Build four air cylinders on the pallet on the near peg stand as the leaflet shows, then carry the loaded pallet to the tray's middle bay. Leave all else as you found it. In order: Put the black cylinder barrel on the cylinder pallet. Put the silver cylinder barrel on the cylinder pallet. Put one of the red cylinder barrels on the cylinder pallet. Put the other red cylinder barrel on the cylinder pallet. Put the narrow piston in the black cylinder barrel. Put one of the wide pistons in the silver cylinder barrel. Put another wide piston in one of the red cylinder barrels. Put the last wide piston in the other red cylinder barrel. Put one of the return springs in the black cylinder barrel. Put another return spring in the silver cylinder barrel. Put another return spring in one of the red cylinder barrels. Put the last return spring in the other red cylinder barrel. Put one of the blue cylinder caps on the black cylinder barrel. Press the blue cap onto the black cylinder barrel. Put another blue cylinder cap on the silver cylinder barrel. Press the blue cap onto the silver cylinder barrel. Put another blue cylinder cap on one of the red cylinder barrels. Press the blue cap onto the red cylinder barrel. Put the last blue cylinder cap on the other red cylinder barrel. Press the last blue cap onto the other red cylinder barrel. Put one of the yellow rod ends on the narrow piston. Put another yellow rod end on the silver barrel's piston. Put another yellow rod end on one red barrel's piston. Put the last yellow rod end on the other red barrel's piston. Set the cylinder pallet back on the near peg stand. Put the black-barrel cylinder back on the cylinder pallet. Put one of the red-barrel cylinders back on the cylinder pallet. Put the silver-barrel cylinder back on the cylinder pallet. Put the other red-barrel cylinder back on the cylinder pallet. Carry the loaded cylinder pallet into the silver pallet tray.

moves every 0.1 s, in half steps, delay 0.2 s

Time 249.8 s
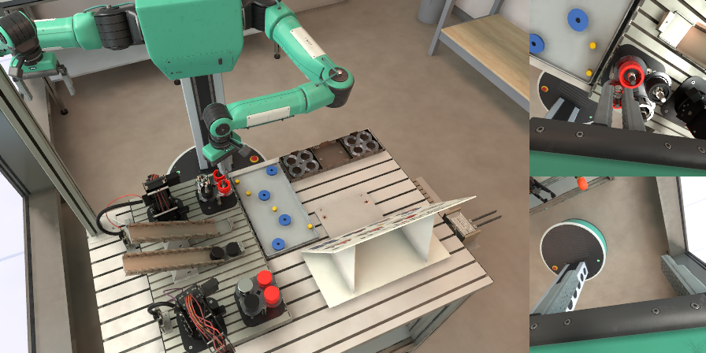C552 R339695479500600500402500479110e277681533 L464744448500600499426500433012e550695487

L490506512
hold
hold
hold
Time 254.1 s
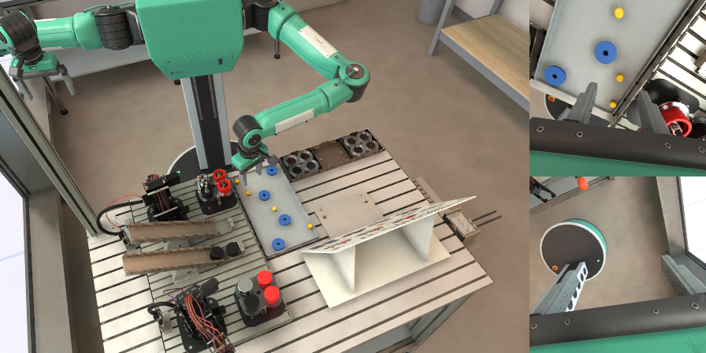C552 R339695479500600500402500479110e277681534 L489763449500600500426500433054e567702502

L520554501
L508534503
L503516503
hold
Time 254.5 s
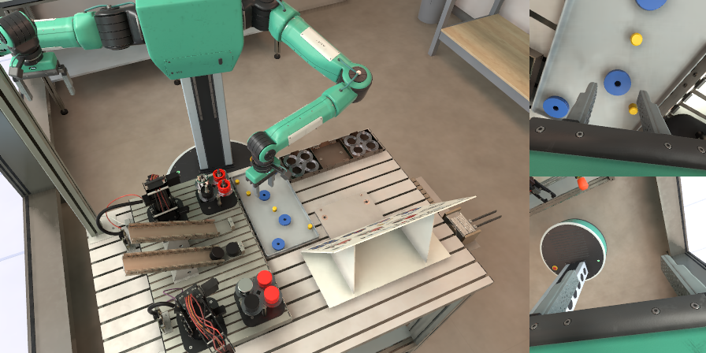C552 R339695479500600500402500479110e277681534 L495776449500600500426500433054e568707505

hold
L500508500
L500518500
L500520503
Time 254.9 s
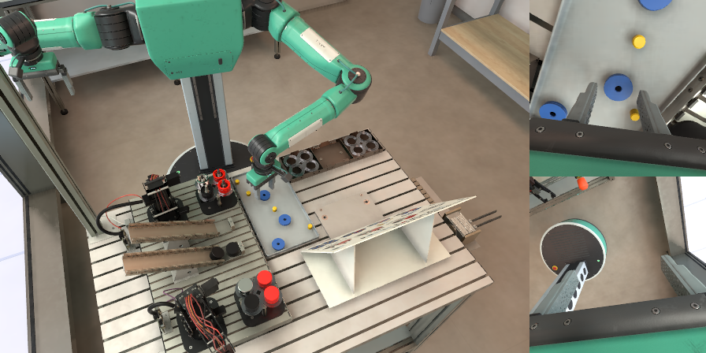C552 R339695479500600500402500479110e277681533 L496778449500600500426500433054e568708505

L501516501
L501510501
hold
hold
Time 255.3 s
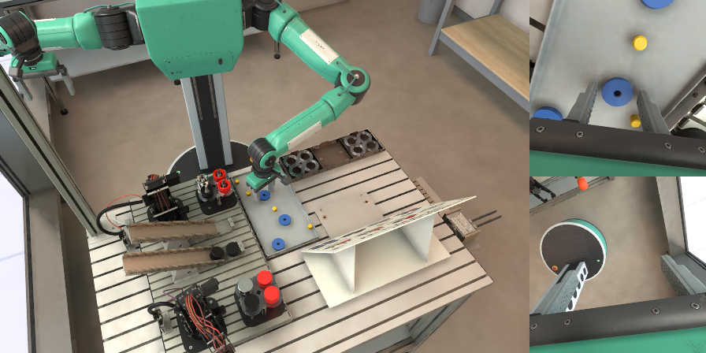C552 R339695479500600500402500479110e277681533 L495782449500600500426500433054e567710505

L501498501500500500475
hold
hold
hold
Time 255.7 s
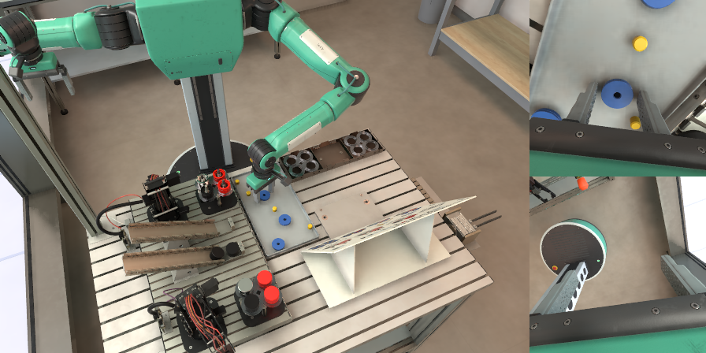C552 R339695479500600500402500479110e277681533 L495782449500600500426500433041e567710505

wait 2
L503488503
L500472503
L499446501499498501500
L492424500500496500500
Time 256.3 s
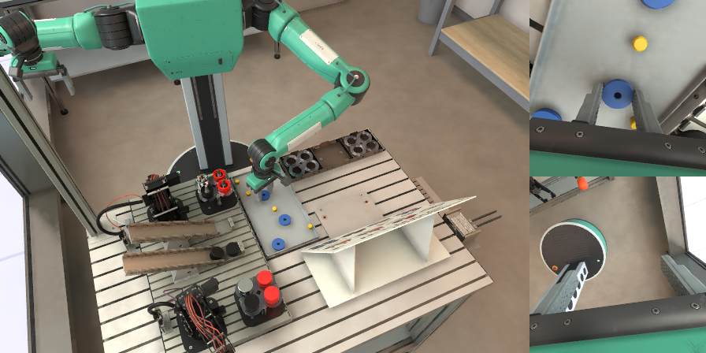C552 R339695479500600500402500479110e277681533 L495781449500600500426500433040e568709505

L480410497500494500500
L463402490500492500500
L447408487500490500500
L433418484500490500500e451466448
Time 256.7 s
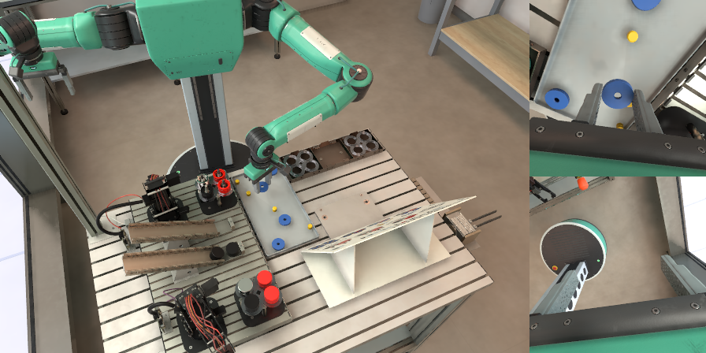C552 R339695479500600500402500479110e277681534 L492764448500600500428500430040e567701502

L420434479500488500500e438470443
L410448475500486500500e425480441
L405464475500484500500e415488442
L400476476499484501500e412492448
